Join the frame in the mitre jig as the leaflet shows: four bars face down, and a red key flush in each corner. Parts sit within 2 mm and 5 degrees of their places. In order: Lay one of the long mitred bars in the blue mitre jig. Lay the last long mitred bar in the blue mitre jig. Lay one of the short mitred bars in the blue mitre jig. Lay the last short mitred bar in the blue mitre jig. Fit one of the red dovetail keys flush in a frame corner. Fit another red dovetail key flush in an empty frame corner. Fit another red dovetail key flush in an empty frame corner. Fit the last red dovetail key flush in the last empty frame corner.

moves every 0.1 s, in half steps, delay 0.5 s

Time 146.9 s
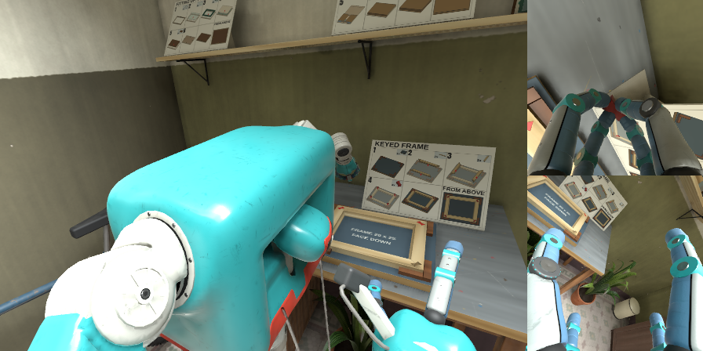C523 R544566304565524573576492435126t500427623i572500623m500572623r428500623e455592236 L579619514532580551504446584003t500509623i516500623m500492623r484500623e493597487

L537496448520558522500
L534496444518558522500e541454529
L531496439514558521500e543452527
L527496436510558522500
L522496433507558524500e543484511
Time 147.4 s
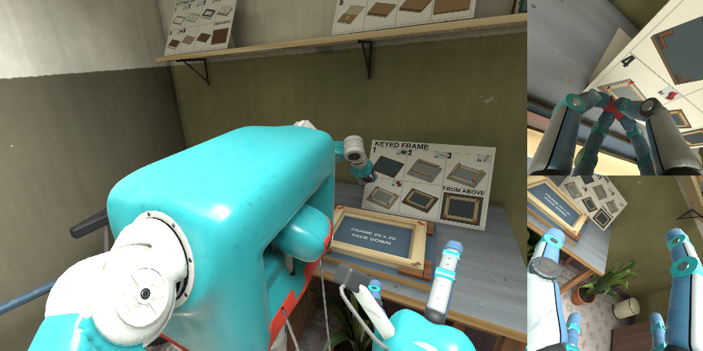C523 R544566304565524573576492435126t500427623i572500623m500572623r428500623e455592236 L594618503541579546554438557003t500509623i516500623m500492623r484500623e503589496

L519496428505560524500i484501492m499515491r517501492e544492507
L516498424502560521500i484501492m499515491r517501492
L510498420500560518500i484501492m499515491r517501491
L507500416500562518500i484501492m499515491r517501491
L502504409499562516500i484501492m499515491r517501491
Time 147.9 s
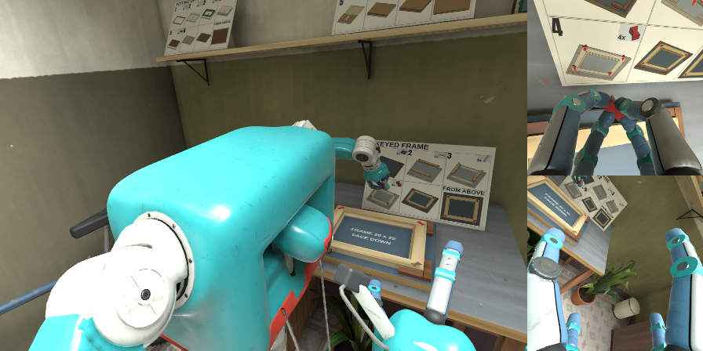C523 R544566304565524573576492435126t500427623i572500623m500572623r428500623e455592235 L603618487546582533585448510003t500509623i516500623m500492623r484500623e514577503

L500510402497562514500i484502492m499515491r517502491
L494512397495562513500i484502492m499515491r517502491
L490516390496560509500i484502492m499515491r517502491e576478489
L485522385498558508500i484502492m499514491r517502491
L481526384499556506500i484502492m499514491r517502491
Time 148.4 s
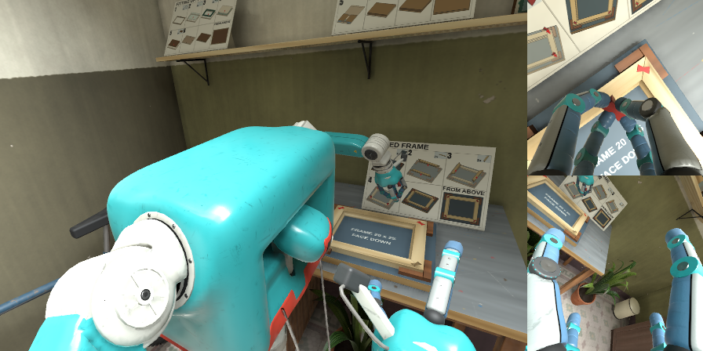C523 R544566304565524573576492435126t500427623i572500623m500572623r428500623e455592235 L606619464542590509584465459004t500509623i516500623m500492623r484500623e527572505

L478528389499550506500i484502492m499514491r517502491
L478528400499540504500i484502492m499514492r517502491
L479526412500532500500i484502492m499514492r517502491
L482524429500524498500i484502492m499514492r517502491
L486518448503516496500i484502492m499514491r517502491
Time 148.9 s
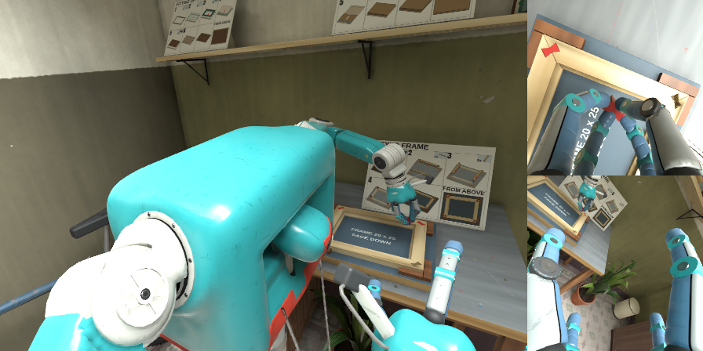C523 R544566304565524572576492435126t500427623i572500623m500572623r428500623e455592235 L603625434531594486552471420003t500509623i516500623m500492622r484500623e546566503

L490510469502510498500i484502492m499514491r517502491
Li484502492m499514491r517502491
Li484502492m499514492r517502491
L500498502i484502492m499514492r517502491
L500498500i484502492m499514492r517502491
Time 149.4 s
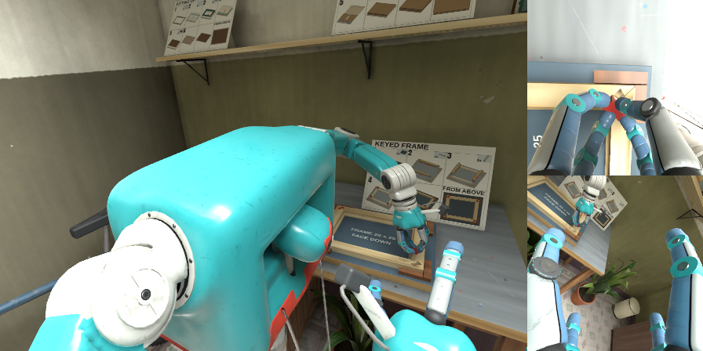C523 R544566303565524572576492435126t500427623i572500623m500572623r428500623e455592235 L598633410524595478525472407004t500509623i516500623m500492623r484500623e566575492

L502506502498498502500i484502492m499514491r517502491
L503518505497496504500i484502492m499514491r517502491
L501524506i484502492m499514491r517502491
L499518504500498500500i484502492m499514492r517502491
L500510500i484502492m499514492r517502491
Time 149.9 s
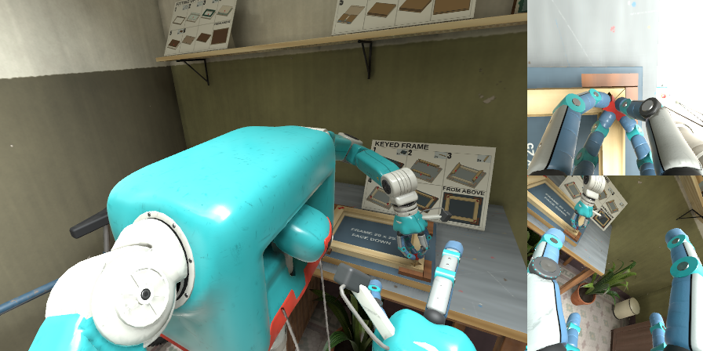C523 R544566304565524573576492435126t500427623i572500623m500572623r428500623e455592235 L597634408524595478522473406004t500509623i516500623m500492623r484500623e568579489

L500506500i484503492m499514492r517502491
L498502500i484503492m499514492r518502491
L494500499i484503492m499514492r518503491
L494498499499502506500i484503492m499514492r517503491
L498498502495504513500i484503492m499514492r517503491
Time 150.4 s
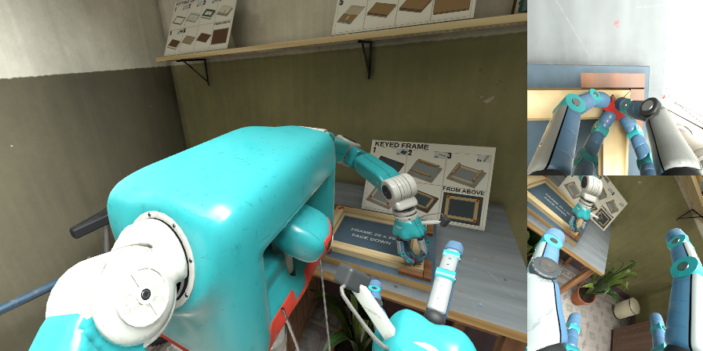C523 R544566304565524573576492435126t500427623i572500623m500572623r428500623e455592235 L598639408523595478525472407003t500509623i516500623m500492622r484500623e566582490

L501500504494506519500i484503492m499514492r517503491
L503500505495506524500i484503492m499514492r518503491
L503498507498504518500i484503492m499514492r517503491
L501498506500502508500i484503492m499514492r517503491
L502498502507500504500t500488493i484503492m499514492r517503491
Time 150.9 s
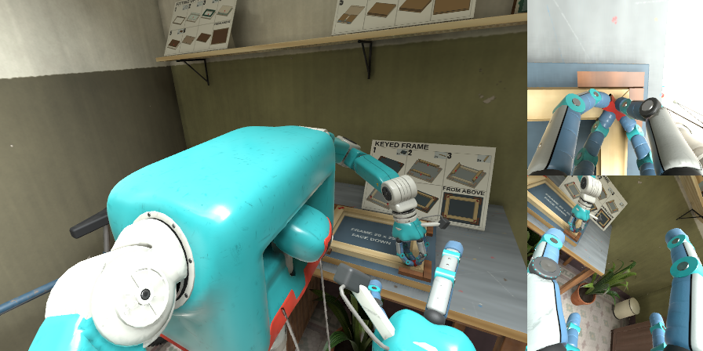C523 R544566303565524573576492435126t500427623i572500623m500572623r428500623e455592235 L597640408520595477525472407004t500509623i516500623m500492623r484500623e566582489

L502498500519500506500i484503492m498514492r518503491
L503498496527500508500i484503492m498513492r518503491
L503498496529500506500i484503492m498513492r518503491
L503498496524500505500i484503492m498513492r518503491
L503498496518500504500i484503492m498513491r518503490
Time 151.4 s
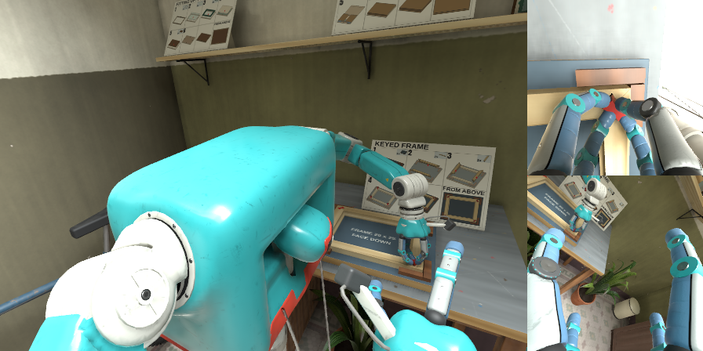C523 R544566304565524573576492435126t500427623i572500623m500572623r428500623e455592235 L597641409505597475525475407003t500509623i516500623m500492623r484500623e569579489

L503498496512500502500i485503492m498513491r518503490
Li485503492m498513492r518503490
Li485503492m498513492r517503490
Li485503493m498513493r517503491
Lt500491495i488503495m498510495r514503493
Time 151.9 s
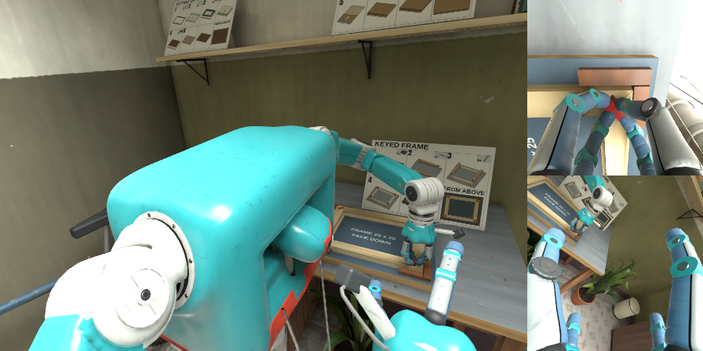C523 R544566303565524573576492435126t500427623i572500623m500572623r428500623e455592235 L597641408500600495526496403003t500509623i516500623m500492623r484500623e577583481

L502496500t500496498i494501498m499505498r507501497
Lt500501500i500500499m500500499r500500501
L502494500t500502500i501500500m500499500r499500500
Lt500503500i503500500m500497500r498500500
Lt500503500i504500500m500496500r497500499
L500496500t500510500i508500500m500489500r492500499
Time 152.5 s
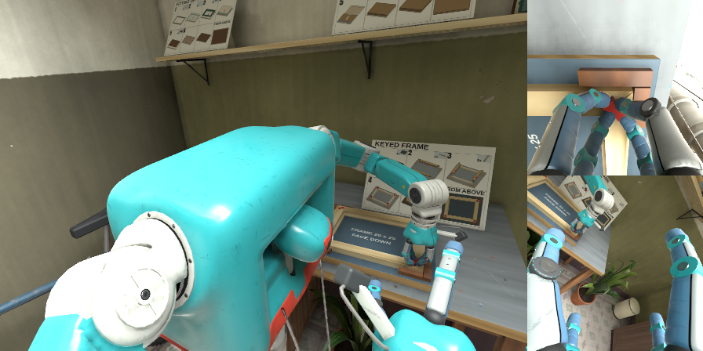C523 R544566303565524573576492435126t500427623i572500623m500572623r428500623e455592235 L598641408499600499526499403004t500509623i516500623m500492622r484500623e579585478

Li505500500
Li501500500r497500500
Li498500500r502500500
hold
Lt500499500i499500500m500500501r501500500
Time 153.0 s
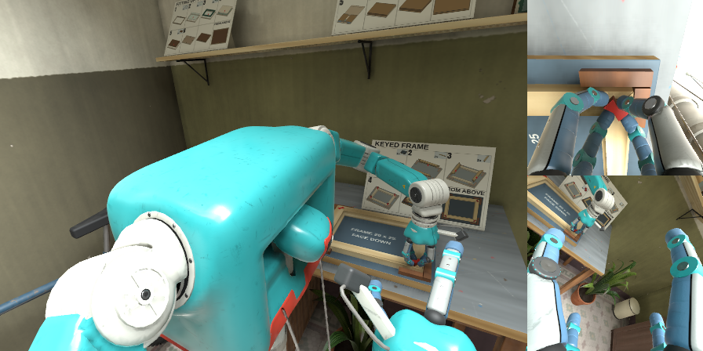C523 R544566303565524573576492435126t500427623i572500623m500572623r428500623e455592235 L598641408499600499526499403010t500512623i519500623m500489623r481500623e579584478

Lt500495500i495500500m500504500r504500500
Lm500505500r504500500
L500494500t500495500i495500500m500506500r504500500
Lt500495500i495500500m500505500r505500500
Lt500495500i495500500m500505500r504500500
Lt500495500i495500500m500506500r505500500
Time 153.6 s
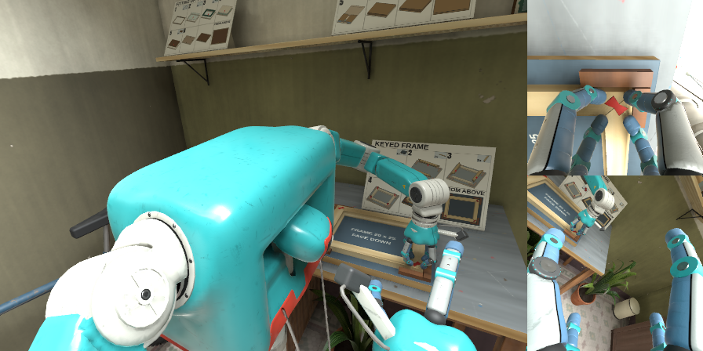C523 R544566303565524573576492435126t500427623i572500623m500572623r428500623e455592235 L598641408499600499526499403029t500521623i522500623m500479623r478500623e579584478

Lt500495500i494500500m500506500r505500500
Lt500495500i494500500m500506500r505500500
Lt500495500i494500500m500506500r505500500
Lt500495500i494500500m500506500r505500500
Lt500495500i493500499m500505499r505500500
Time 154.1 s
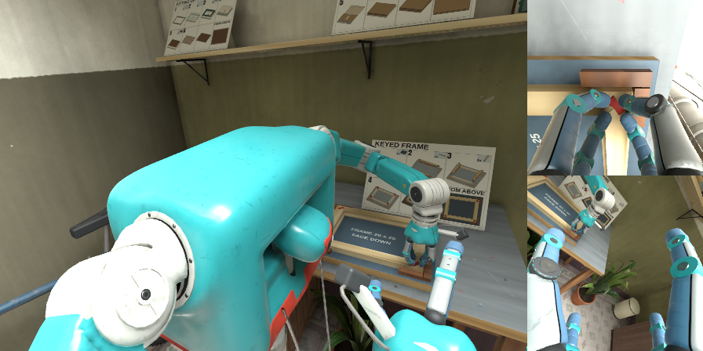C523 R544566303565524573576492435126t500427623i572500623m500572623r428500623e455592235 L598640408499600499526499403014t500513623i515500623m500486623r483500623e579584478

Lr506500500
L498498502r507500499
Lt500495497i493500496m500506497r505500497
L498500500t500492496i488500494m500511495r509500495
L500500500t500489493i483500490m500516491r514500491
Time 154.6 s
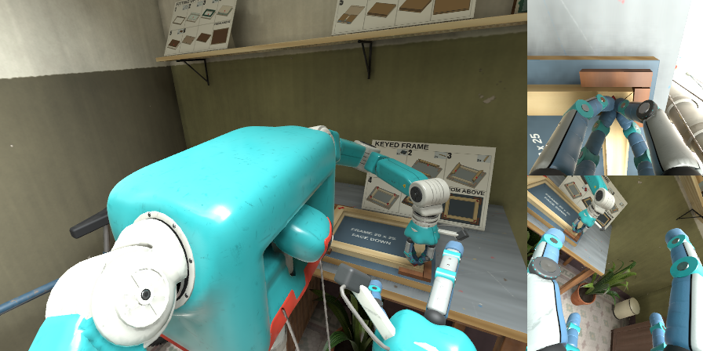C523 R544566303565524573576492435126t500427623i572500623m500572623r428500623e455592235 L598640408499600499526499403001t500507624i509500624m500493624r489500623e579584478

L500502500t500485491i478500486m500521487r519500488
hold
L498502500t500486492i479500487
hold
hold
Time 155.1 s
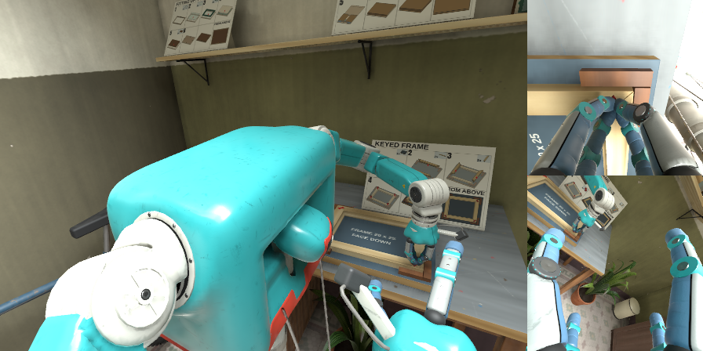C523 R544566303565524573576492435126t500427623i572500623m500572623r428500623e455592235 L598641408499600499526499403000t500505624i508500625m500494625r491500624e579584478

L498486500t500488492i480500488m500518488r517500490
L498464502t500504499i497500497m500501497r501500498
L503438507t500530502i528500501m500471502r472500502
L505420515t500544501i546500499m500454500r459500501
L511402527502498498500t500543499m500459500r457500499
L516390540507496495500i529500497m500470497
L521392555514492491500
L525406566522488484500r494500499
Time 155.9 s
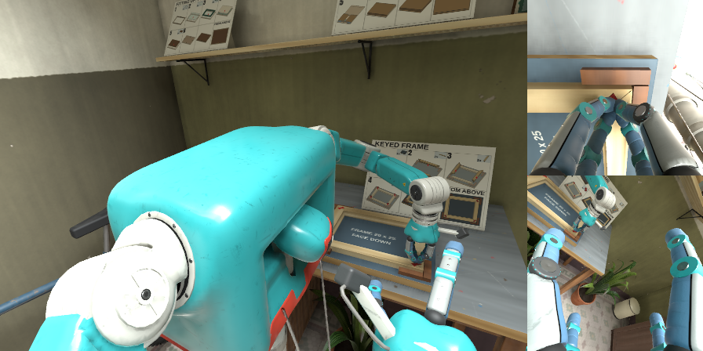C523 R544566303565524573576492435126t500427623i572500623m500572623r428500623e455592235 L598638408499600499526499403000t500505624i507500625m500494624r492500624e580583478

L534436584532484474500
L540466596539482469500
L539486592535482468500
L533494580528486473500
L524498562520490480500
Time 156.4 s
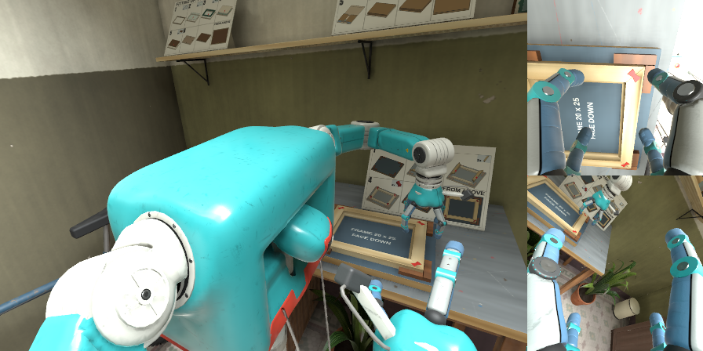C523 R544566303565524573576492435126t500427623i572500623m500572623r428500623e455592235 L602613417503600504528503404091t500553624i552500624m500449624r448500623e581564484

L518498542513494486500
L510496522507498493500
L502496509
hold
hold
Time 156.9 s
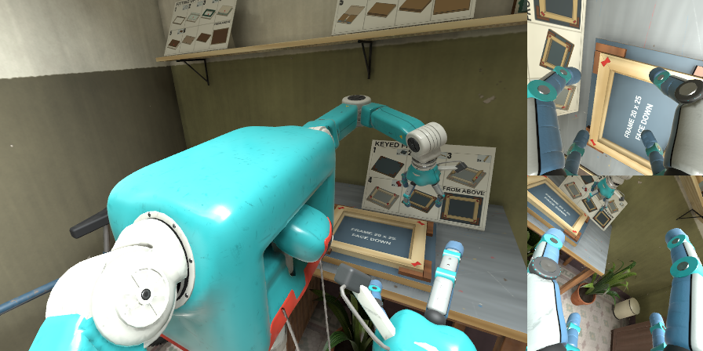C523 R544566304565524573576492435126t500427623i572500623m500572623r428500623e455592235 L612604440525591535545521413095t500554623i554500623m500446623r446500623e574545489

hold
hold
hold
hold
hold
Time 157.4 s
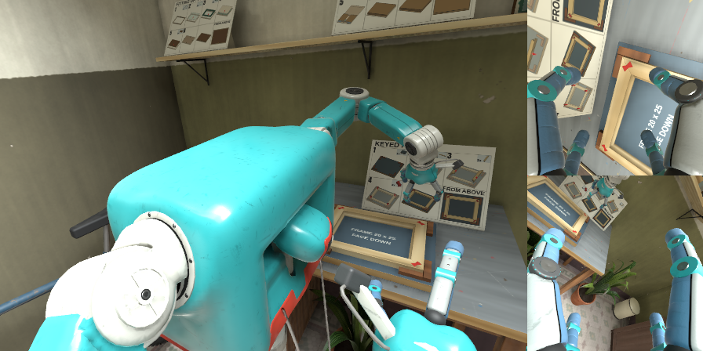C523 R544566303565524573576492435126t500427623i572500623m500572623r428500623e455592235 L615604446529586541549524416095t500554623i554500623m500446623r446500623e573540489

hold
hold
hold
hold
hold
